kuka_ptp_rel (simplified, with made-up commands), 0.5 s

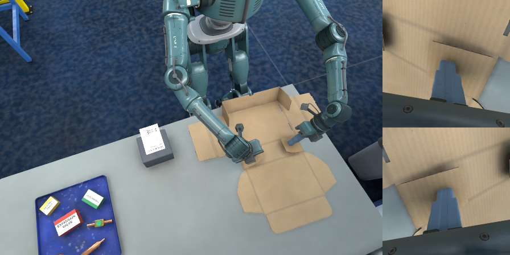R joints 68 21 -72 46 97 -71 20, 612 -115 32, 2 50 -87, 4 86 50, 0. L joints 70 14 -75 44 97 -67 16, 619 58 32, 5 -50 -86, 9 86 -50, 0. Torso joints 384. Base. Camera 781 -430 876, -39 13 -91, 33 94 -1

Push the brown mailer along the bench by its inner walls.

R: PTP_REL {A1 2.16, A2 9.79, A3 2.35, A4 5.53, A5 1.83, A6 -6.39, A7 -2.07}
L: PTP_REL {A1 3.04, A2 9.81, A3 0.82, A4 5.67, A5 2.75, A6 -5.63, A7 -2.10}
